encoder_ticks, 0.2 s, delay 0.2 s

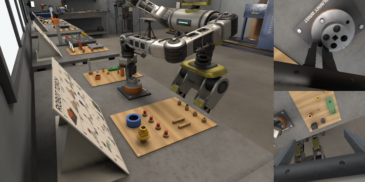R joints 135 60 -102 103 -62 112 -124, 368 -292 1141, 0 0 -100, -17 -99 0, 110. L joints 75 6 -83 83 75 -94 22, 425 -44 851, 0 0 -100, 81 58 0, 14. Torso joints 367. Base. Camera 814 836 1236, -40 -81 -44, -89 45 -2
3582,2728,892,3215,1347,3317,634,110,2903,2112,1103,2997,2899,983,2296,14,367,0,0,2048

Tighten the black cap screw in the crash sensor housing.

3582,2728,891,3216,1347,3317,634,110,2924,2112,1075,3004,2923,1004,1988,0,367,0,0,2048
